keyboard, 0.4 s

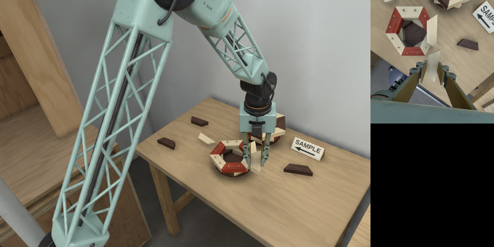R 179 769 755, 1 100 0, 97 -1 -22, 36. Base. Camera 927, -8 60 80, 99 13 0

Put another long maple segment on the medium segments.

> a29 r1 w14 e29 x9
